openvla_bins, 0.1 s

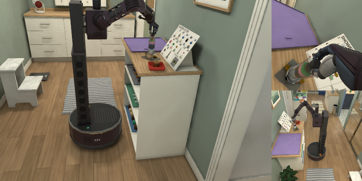R 135 -462 1748, -5 89 46, 67 -31 68, 24, tips 9 21 104, 21 57 105, 5 60 105, -8 34 49, -18 33 44. Base. Camera 1463, 5 -88 -46

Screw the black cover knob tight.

129 128 128 126 158 144 33 129 124 129 128 130 128 128 130 129 128 128 128 128 128 128 128 128 128
